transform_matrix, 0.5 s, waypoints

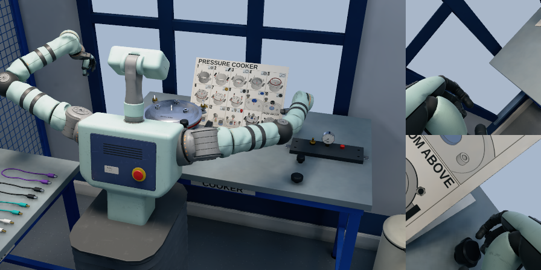R 679 -477 869, 0 0 -100, 99 16 0, 29, tips 13 10 91, 13 67 91, 5 37 62. L 464 376 1116, 0 0 -100, -100 0 0, 18, tips 14 -18 91, 14 -60 92, 5 -37 63. Base. Camera -1154 -606 1924, 82 25 -52, 28 -96 -1
right matrix: -0.164 0.986 -0.002 0.679 0.986 0.164 -0.001 -0.477 -0.001 -0.002 -1.000 0.869; gripper: 0.029; thumb: 0.013 0.010 0.091; index: 0.013 0.067 0.091; middle: 0.005 0.037 0.062
left matrix: 0.000 -1.000 0.003 0.464 -1.000 0.000 0.001 0.376 -0.001 -0.003 -1.000 1.116; gripper: 0.018; thumb: 0.014 -0.018 0.091; index: 0.014 -0.060 0.092; middle: 0.005 -0.037 0.063
base: 0.000 0.000 0.000

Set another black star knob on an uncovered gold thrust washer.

right matrix: -0.164 0.987 -0.002 0.678 0.987 0.164 -0.002 -0.476 -0.002 -0.002 -1.000 0.866; gripper: 0.019; thumb: 0.014 0.015 0.090; index: 0.014 0.059 0.091
left matrix: 0.000 -1.000 0.002 0.464 -1.000 0.000 0.000 0.376 0.000 -0.002 -1.000 1.116; thumb: 0.013 -0.018 0.091; middle: 0.005 -0.036 0.062
